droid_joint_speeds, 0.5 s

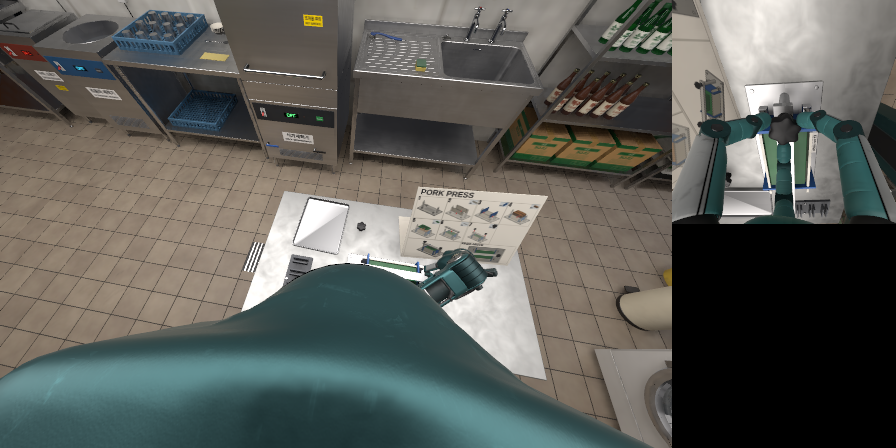R joints 50 7 110 11 -78 165, 349 -288 143, 0 0 -100, -83 55 0, 37, tips 0 -26 152, 23 13 153, -24 14 152. Torso joints 838. Base. Camera 94 11 865, 47 8 -88, 17 -99 0

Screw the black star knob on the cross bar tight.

[0.02, 0.00, -0.01, 0.08, -0.02, -0.11, 0.67, 0.000, -0.010, 0.002, 0.009, 0.005, 0.000, -0.007, 0.005, 0.000, 0.000, 0.000, 0.000, 0.000]
